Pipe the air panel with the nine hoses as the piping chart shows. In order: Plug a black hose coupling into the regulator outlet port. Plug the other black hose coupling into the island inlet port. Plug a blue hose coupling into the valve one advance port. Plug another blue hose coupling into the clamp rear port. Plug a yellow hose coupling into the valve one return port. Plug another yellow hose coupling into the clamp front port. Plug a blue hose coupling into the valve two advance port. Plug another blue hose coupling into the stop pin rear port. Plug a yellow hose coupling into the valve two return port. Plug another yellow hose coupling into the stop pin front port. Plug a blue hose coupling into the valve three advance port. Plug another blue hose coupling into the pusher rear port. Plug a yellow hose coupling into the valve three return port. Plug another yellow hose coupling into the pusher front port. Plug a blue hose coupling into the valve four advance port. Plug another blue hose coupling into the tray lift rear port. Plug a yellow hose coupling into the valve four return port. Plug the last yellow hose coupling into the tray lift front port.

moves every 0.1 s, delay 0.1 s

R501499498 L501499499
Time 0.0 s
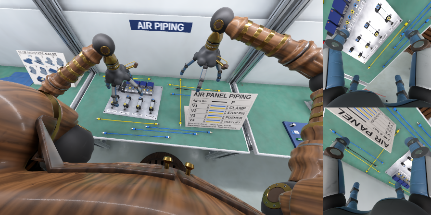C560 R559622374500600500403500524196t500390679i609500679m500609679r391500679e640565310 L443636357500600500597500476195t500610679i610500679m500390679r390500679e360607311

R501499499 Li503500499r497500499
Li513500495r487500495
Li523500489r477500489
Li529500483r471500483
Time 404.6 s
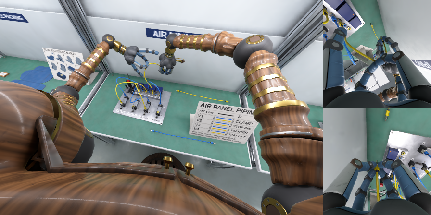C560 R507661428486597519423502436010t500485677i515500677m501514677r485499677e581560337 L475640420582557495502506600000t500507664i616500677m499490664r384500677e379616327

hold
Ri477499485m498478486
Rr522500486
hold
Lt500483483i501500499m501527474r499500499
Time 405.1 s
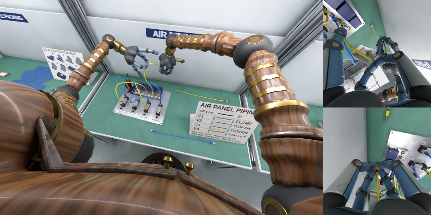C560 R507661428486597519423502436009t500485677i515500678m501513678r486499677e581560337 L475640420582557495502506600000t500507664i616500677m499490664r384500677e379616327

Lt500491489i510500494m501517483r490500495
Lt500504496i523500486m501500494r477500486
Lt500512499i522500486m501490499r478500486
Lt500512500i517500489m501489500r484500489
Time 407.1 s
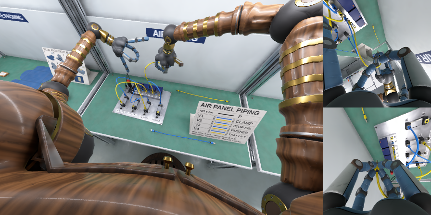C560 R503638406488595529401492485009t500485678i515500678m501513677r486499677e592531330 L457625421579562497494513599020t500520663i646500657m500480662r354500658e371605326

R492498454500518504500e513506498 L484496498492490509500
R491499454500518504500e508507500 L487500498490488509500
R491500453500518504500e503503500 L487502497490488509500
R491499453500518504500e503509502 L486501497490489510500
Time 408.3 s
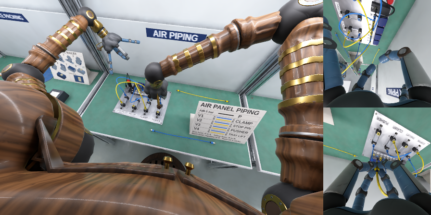C560 R493647354499593536422476557009t500485678i515500678m500513678r485499677e589537333 L437628420547588496435537566020t500520663i646500657m500480662r354500658e364580327

R501550499500507502500e490539510 L487502499491488510500
R501551500500507502500e491541509 L488500498490489510500
R501552500501507502500e490543507 L487501497490489510500
R501551500501506502500e490541505 L487501498490488510500
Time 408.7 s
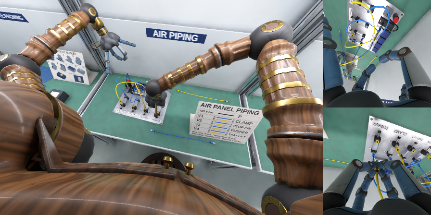C560 R493670354501593537430474566009t500485678i515500678m500513677r485499677e584554337 L430629420535593490419535547020t500520663i646500657m500480662r354500658e365573330

R501546500501505501500e492538504 L487502498490488510500
R501539500501504501500e493533501 L488500499491489509500
R501532499500503501500e495527500 L490502498492491508500e512491513
R501524499t501518489m495480487r521500487e496519500 L492501498493493507500e513496513
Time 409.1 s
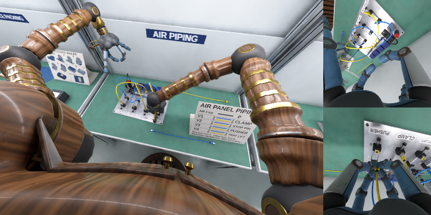C560 R494689355502593537435473571009t500485678i515500678m500513677r485499677e581570337 L424632419525595481408530527020t500520663i646500657m500480662r354500658e369568334

R501517498e498513500 L494501498495494505500
R501507500 L496497499497496504500
R501503499
Rt501518489i477495485
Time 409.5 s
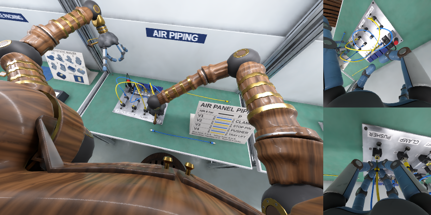C560 R494693355502593537435473571009t500485678i515500678m500513677r485499677e580572337 L422631419521595477405526520020t500520663i646500657m500480662r354500658e371566336

Rt501518489
Rt501518489
R500501499t501522484i471495479m495474482r528500481
R500504499501500500500t501525483i467495476m495470479r531500478
R500506498502500499500t501525482i467495475m495469478r532500477
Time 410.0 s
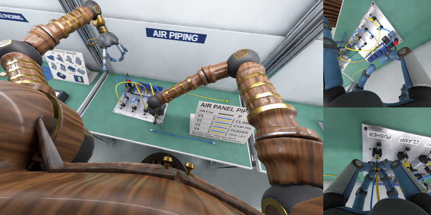C560 R494694355502593537435473571008t500485677i515500678m500513677r486499677e580573337 L422631419521595477405526520020t500520663i646500657m500480662r354500658e371566337

R500506498t501526481i466495474m495468477r533500476
R500506499t501526481r533501476
R501506499t501526481
R501505499t501526481i465495473m495468476r534501475
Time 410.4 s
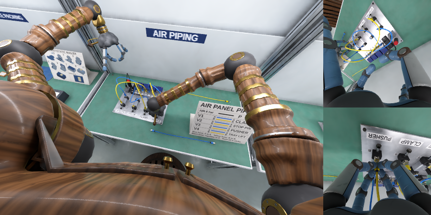C560 R493697355503592538434473570008t500485677i515500677m500513677r486499677e579576337 L422631419521595477405526520020t500520663i646500657m500480662r354500658e371566337

Rt501526481
Rt501526481m495467475
Rt501526481
Rt501526481
R501503499t501526481
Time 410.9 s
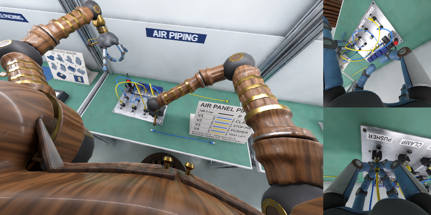C560 R493697355503592538434473570008t500486677i514500677m500513677r486499677e579576337 L422631419521595477405526520020t500520663i646500657m500480662r354500658e371566337

R501507499t501526481
R501512499t501526481e495507500
R501515499t501526481i465494473r534500474
R501517499t500524484i465499473m500464472r536501472
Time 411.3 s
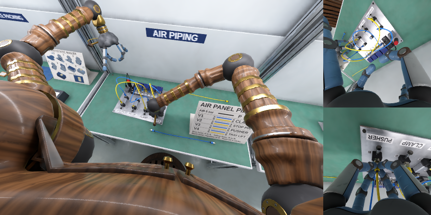C560 R493700355503592539434473570008t500487676i514502676m499514677r486498677e577577338 L421631419521595477405526520020t500520663i646500657m500480662r354500658e371566337

hold
hold
R500506500
R500501500
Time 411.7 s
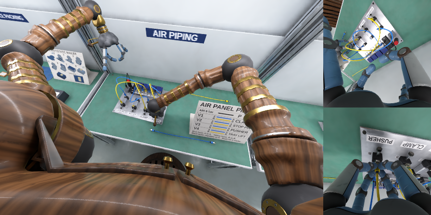C560 R493700356503592538434473570007t500487676i514503676m500514678r486499677e578577338 L421631420521595477405526520020t500520663i646500657m500480662r354500658e371566338

hold
hold
Rt500521486i468498477m500466475r532502476 L501490497500499500500
Rt500510494i485499491m500484490r516501491 L502482497500497501500
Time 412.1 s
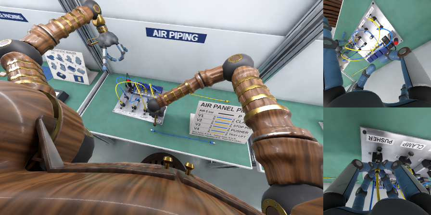C560 R494700355503592538434473570008t500487676i514503676m500514678r486498677e578577337 L422629419521595477405526519020t500520663i646500657m500480662r354500658e371565337

Rt500499500i499500500m500499500r500500501 L502473497501496501500
R500501500t500499500i501500500m500501500r499500500 L503465496500495501500e501481500
R500497500t500498500i501500500m500501500r499500500 L504456495500493502500e502475501
R500492499t500498500i502500499m500502499r498501499 L505448496500492502500e504471501
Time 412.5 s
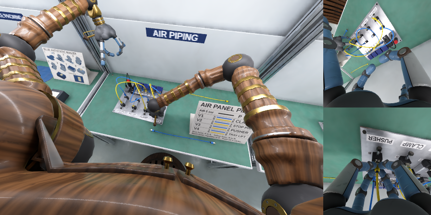C560 R494700355503592538434473570012t500484677i516503677m500516679r484498678e578577337 L422618418521595479404524513020t500520663i646500657m500480662r354500658e370560336

R500485497t500498499i503500499m500503499r497501499 L505445495500492501500e505470501
R500480494t500499499 L505446493500492501500e505472500
R500480488i502500500 L508451489500492502500e505472499
R499481481t500498501i503499501m500504501r497501501 L513459485500492502500e504465494
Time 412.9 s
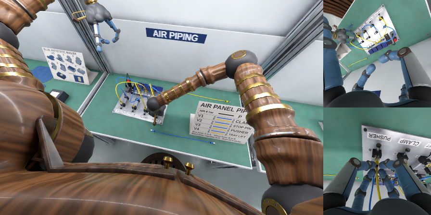C560 R493692352502592538434473570017t500482676i519503676m500519677r481499677e579572337 L425592416520596482402520499020t500520663i646500657m500480662r354500658e370543333

R498477477t500497502i503498502m500504501r497501501 L519468480500492502500e502467491
R499470478t500496502i503498502r497501501 L524476474500492501500e499478491
R500461484i503498502m500502501r497501501e501475500 L530486468500492501500e496487491
R499453491t500498501e504468499 L534493463499492501500e495494492
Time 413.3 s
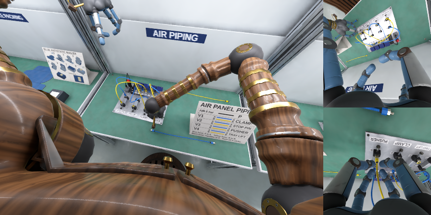C560 R493679344502592539434472570025t500478678i522501678m500522678r478500678e580564338 L435581405519597485402517487020t500520663i646500657m500480662r354500658e368531327

R500449496e505465498 L537497461499492501500e495500494
R501448498e507464496 L538499460500492501500e497499496
R503448500e511464494 L538499459500492501500e499493496
R508452501500498500500e516467492 L539499459499492501500e502490497
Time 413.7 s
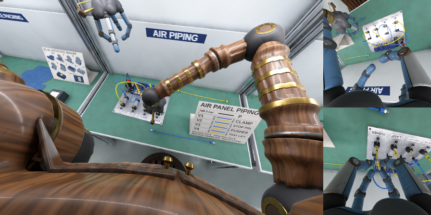C560 R493656343502592538434472570026t500477679i523500679m500523679r477500678e584548336 L451581389518598488405514474020t500520663i646500657m500480662r354500658e367527323

R518462504501494500500e529471488 L539499459499492501500e504492501
R530473508501491501500e542476484 L539500459500492501500e506500506
R542483511501488501500e556481477 L540500460500492501500e506512514
R550490513502485502500e565485470 L539500460499492501500e509508514
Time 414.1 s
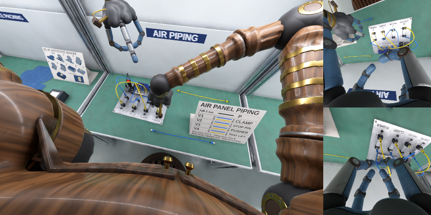C560 R505644347496592540426471560026t500477679i523500679m500523679r477500678e602536329 L468581372516598491408512462020t500520663i646500657m500480662r354500658e369525325

R553493515503484502500e568487463 L537503461499492501500e512499513
R554494514502484502500e565487458 L536506462500492501500e513507518
R553494512502483502500e559486454 L532513465500492501500e514510519
R552493513503483502500e552484451 L528522469499493501500e515503516
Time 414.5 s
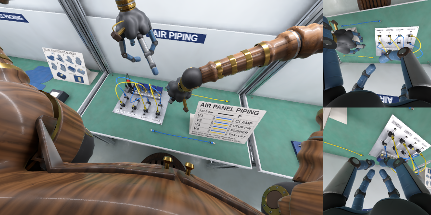C560 R527641354483590540414467539026t500477679i523500679m500523679r477500678e630530311 L483584356514599493414509450020t500520663i646500657m500480662r354500658e374525331

R552493514503484502500e544482450 L525530473499493501500e515500515
R551493514502484502500 L522536476500492501500e516501515
R547494512501485502500 L518537481500493500500e515504514
R541495511502487502500 L514536485500494500500e514506514
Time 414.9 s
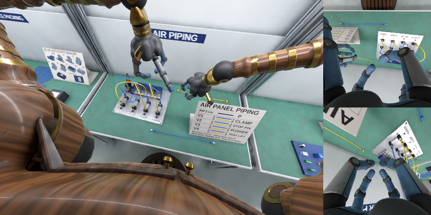C560 R548638361471588537408463516026t500477679i523500679m500523679r477500678e645520291 L493600347513599494420507440020t500520663i646500657m500480662r354500658e380524337

R537495511502489502500e514492474 L511535486500494501500e515507514
R535495510502489501500e522510475 L510532487500495501500e515507514
R533496509502489501500e531531474 L511529488500495500500e515508514
R534496508502489501500e534545474 L512529487500495500500e517509514
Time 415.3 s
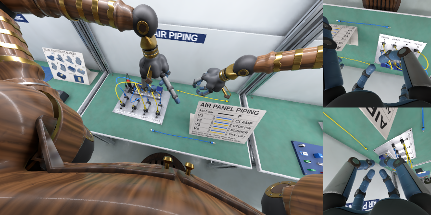C560 R564636366463586534408461499026t500477679i523500679m500523679r477500678e655523279 L498614341512599495426505433020t500520663i646500657m500480662r354500658e387527343

R537496509502489501500 L512533486501494501500e521509516
R538495510502488501500 L512535485501494501500e524511518
R535496510501488501500 L513538484500494501500e527514520
R529496509501490501500 L514543483500493501500
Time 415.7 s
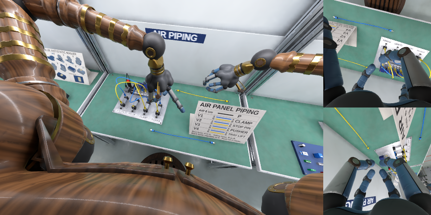C560 R580634371456585529410459482026t500477679i523500679m500523679r477500678e665540268 L503631336510599496432504426020t500520663i646500657m500480662r354500658e397531351

R519497505501493501500 L515546482501492502500
R508498501 L516546481501492502500
L515547481500492501500e538534520
L515547481500491501500e538538517
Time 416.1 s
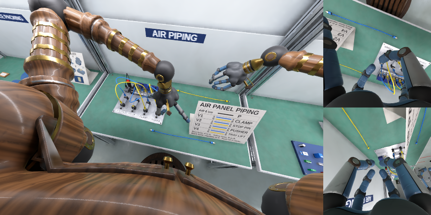C560 R585634372453584526412458476026t500477679i523500679m500523679r477500678e667546265 L511652328507600498442502419020t500520663i646500657m500480662r354500658e414544361

L515546481501492501500e536540515
L515546481501492501500e537543511
L516547482501492501500e536545508
L516547482500492501500e534545504
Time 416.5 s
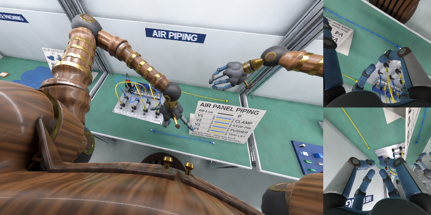C560 R585633372453584527412459477026t500477679i523500679m500523679r477500678e668546265 L518673320504600499453501412020t500520663i646500657m500480662r354500658e431563367

L516546482500492501500
L515547482501492501500
R498500499 L514544483501492501500e528543495
L512536485501493501500e524533495
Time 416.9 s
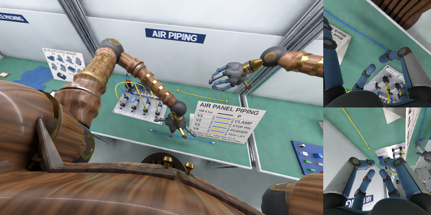C560 R585634372453584527412459477026t500477679i523500679m500523679r477500678e667546266 L526695313501600499465500406020t500520663i646500657m500480662r354500658e445583366

L509528489501495501500e517526495
L506520492500497500500e510519495
L503512495500498500500
L500505497
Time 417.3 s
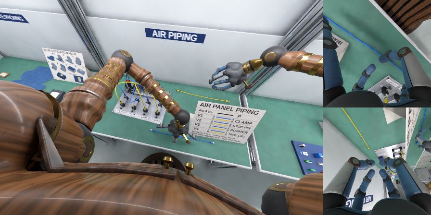C560 R585634372453584527412459477026t500477679i523500679m500523679r477500678e667546266 L529704309500600500470500404020t500520663i646500657m500480662r354500658e451592364

hold
hold
hold
hold
R497499500 L498499500
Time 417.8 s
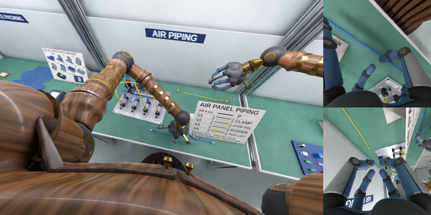C560 R585634372453584527412458477026t500477679i523500679m500523679r477500678e667546266 L529705309500600500470500404020t500520663i646500657m500480662r354500658e451592364

L498499501
hold
hold
L499500499
L499501499
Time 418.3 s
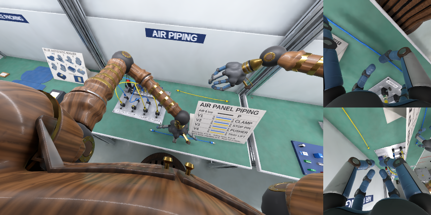C560 R584634372453584527412459476026t500477679i523500679m500523679r477500678e667546266 L529705309500600500470500404020t500520663i646500657m500480662r354500658e451592364

L499513499500503499500
L500527499500506499500
L500528498500505500500e508513496
L500522499500503500500e507509497
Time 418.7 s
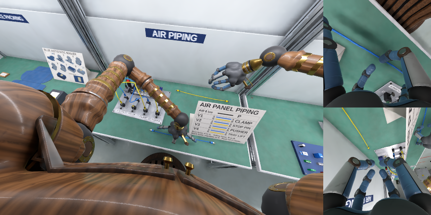C560 R584634372453584527412459477026t500477679i523500679m500523679r477500678e667546266 L529714309500600500465500406020t500520663i646500657m500480662r354500658e453597363

L499516499e503508497
L498513499
L499507499
hold
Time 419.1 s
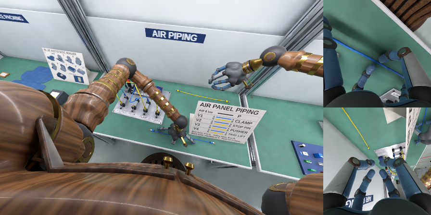C560 R584634372453584527412459477026t500477679i523500679m500523679r477500678e667546266 L529719309500600500464500407020t500520662i646500657m500480662r354500658e454600362

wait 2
Lt500496500m500504500
hold
Lt500496500m500504500
Lt500496500m500504500
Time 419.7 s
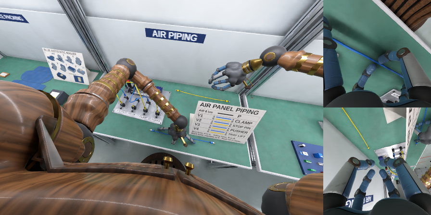C560 R584634372453584527412458477026t500477679i523500679m500523679r477500678e667546266 L529719309500600500464500407015t500517662i646500657m500482662r354500658e454600362

Lt500496500m500504500
Lt500496500m500504500
Lt500496500m500504500
Lt500496500m500504500
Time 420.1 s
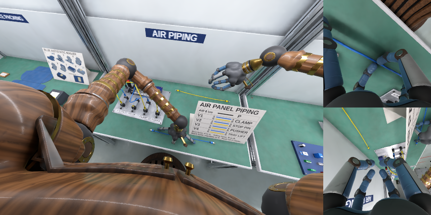C560 R584634372453584527412458476026t500477679i523500679m500523679r477500678e667546266 L529719309500600500464500407004t500512662i646500657m500488662r354500658e454600362

Lt500496501m500504501
Lt500496500m500505500
Lt500495500m500506500
Lt500493494i498500501m500510492r501500501
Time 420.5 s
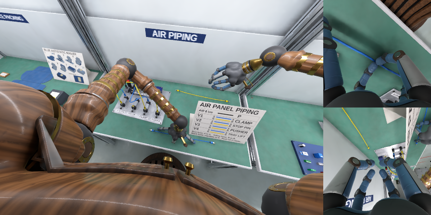C560 R584634372453584527412459476026t500477679i523500679m500523679r477500678e667546266 L529719309500600500464500407000t500509664i646500657m500489664r354500658e454600362

Lt500486488i495500504m500521482r505500504
Lt500480481i493500506m500529472r508500507
Li492500506r508500506
Li492500506r508500506
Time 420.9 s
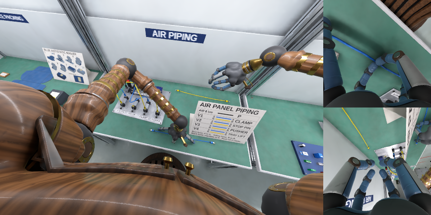C560 R584634372453584527412458477026t500477679i523500679m500523679r477500678e667546266 L529719309500600500464500407000t500508664i641500662m500490664r360500662e453600362

Li492500506r508500506
Li492500505r508500506
Li492500505
Li492500505r508500506
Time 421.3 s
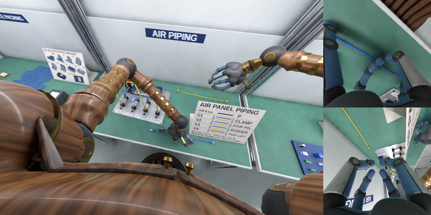C560 R584634372453584527412459476026t500477679i523500679m500523679r477500678e667546266 L529719309500600500464500407000t500508664i634500667m500491664r363500665e454600362

Li492500505
Li492500505
hold
Li492500505
hold
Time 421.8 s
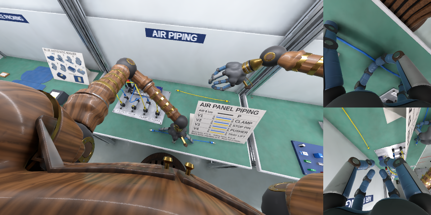C560 R584634372453584527412458476026t500477679i523500679m500523679r477500678e667546266 L529719309500600500464500407000t500508664i633500667m500491664r364500666e454600362

hold
hold
Li492500505
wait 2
L499501499
L499497499
L498488500i492500505
L499475500i492500505e498484505
L499462499i491500505e499475507
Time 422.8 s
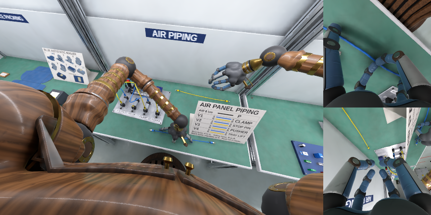C560 R584634372453584527412458477026t500477679i523500679m500523679r477500678e667546266 L529713309501600500464500407000t500508664i625500673m500491664r370500671e453596363

L499452499e497469508
L499447499e496466508
L499446499i497500501e495466507
L499446499i497500501e496467505
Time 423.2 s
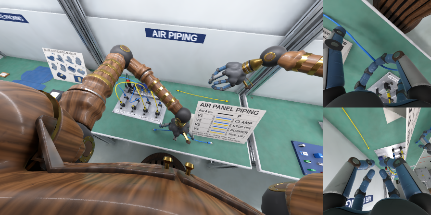C560 R584634372453584527412458476026t500477679i523500679m500523679r477500678e667546266 L529691309501600500464500407000t500508664i618500676m500491664r371500671e451582367

L499446499e497464504
L499449499e496467503
L499454499e495470502
L499461499e497475501
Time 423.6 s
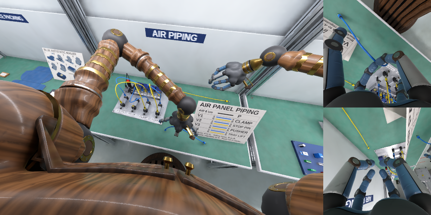C560 R584633372453584527412458476026t500477679i523500679m500523679r477500678e667546266 L529668309501600500464500407000t500507664i616500677m500491664r371500671e449567368

L499468500e496479500
L499473500
L499475499
L499478499
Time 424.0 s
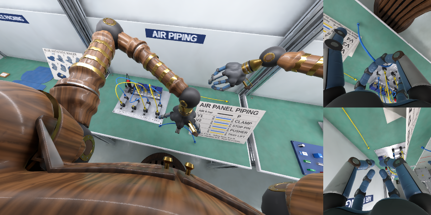C560 R584634372453584527412458476026t500477679i523500679m500523679r477500678e667546266 L529656309501600500464500407000t500507664i616500677m500491664r371500671e447560368

L499483499
L499489499
hold
hold
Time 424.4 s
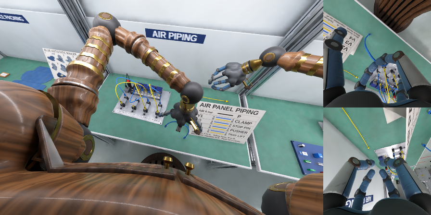C560 R584634372453584527412458476026t500477679i523500679m500523679r477500678e667546266 L529651309501600500464500407000t500507664i616500677m500491664r371500671e447557368

hold
hold
hold
L498500499
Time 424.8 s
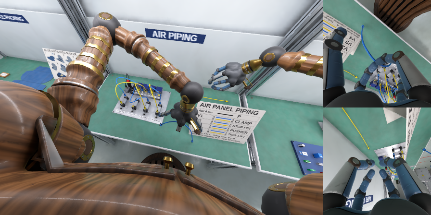C560 R584634372453584527412458477026t500477679i523500679m500523679r477500678e667546266 L529651309500600499464500407000t500507664i616500677m500491664r371500671e447557368

hold
hold
hold
hold
